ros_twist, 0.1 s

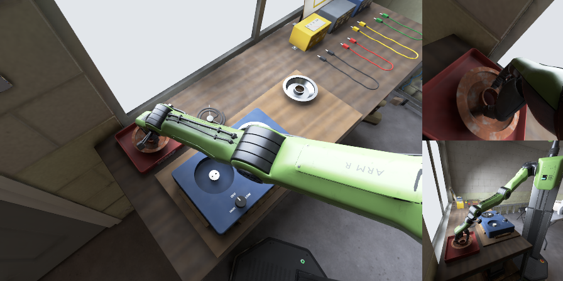R 687 -371 35, 0 0 -100, 89 -45 0, 21, tips 17 22 124, 17 71 126, 6 45 63, -10 44 56. Base. Camera 364 -80 696, 15 -45 -88, -96 -30 -2

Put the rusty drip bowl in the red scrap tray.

twist: {linear: {x: 0.001, y: -0.001, z: -0.013}, angular: {x: 0.00, y: 0.00, z: 0.00}}
gripper: {position: 0.006}
thumb: {thumb_x: 0.000, thumb_y: 0.000, thumb_z: 0.000}
index: {index_x: 0.000, index_y: 0.000, index_z: 0.000}
middle: {middle_x: 0.000, middle_y: 0.000, middle_z: 0.000}
ring: {ring_x: 0.000, ring_y: 0.000, ring_z: 0.000}
cmd_vel: {linear: {x: 0.000, y: 0.000}, angular: {z: 0.00}}
